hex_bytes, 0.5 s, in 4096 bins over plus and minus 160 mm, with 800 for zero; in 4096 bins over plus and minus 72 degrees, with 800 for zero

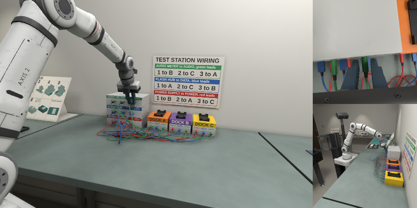R -130 169 868, 10 91 40, 97 0 -24, 19. Base. Camera 324, 1 20 98, 100 -4 0

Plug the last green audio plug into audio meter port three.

7EF816718800800800D03800800800
